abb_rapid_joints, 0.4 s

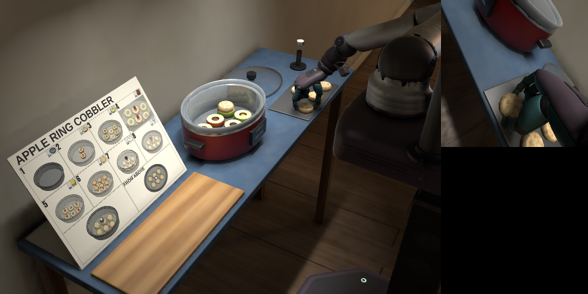R joints 95 89 60 93 -50 38 -68, 411 -279 22, 0 0 -100, 78 62 0, 29, tips 15 15 124, 15 75 125, 6 44 65, -10 41 58, -21 40 53. Torso joints 780. Base. Camera -172 1027 890, 47 -66 -59, -82 -57 -2
MoveAbsJ [95.3,88.7,60.3,93.2,-50.3,38.0,-68.3], vmax, fine, tool0;
g_MoveTo 29.3;
Set_thumb [15.2,15.2,124.3];
Set_index [15.0,75.3,125.4];
Set_middle [6.2,43.6,65.1];
Set_ring [-9.6,41.3,57.8];
Set_little [-21.0,40.1,52.6];
Set_torso [780.4];
Set_base [0.0,0.0,0.0];

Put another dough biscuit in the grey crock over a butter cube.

MoveAbsJ [96.9,82.1,64.7,97.6,-47.8,40.9,-64.4], vmax, fine, tool0;
g_MoveTo 14.7;
Set_thumb [16.1,24.7,123.3];
Set_index [15.9,67.0,123.9];
Set_middle [6.2,44.6,62.7];
Set_ring [-10.1,42.1,56.2];
Set_little [-21.0,40.8,51.5];
Set_torso [781.2];
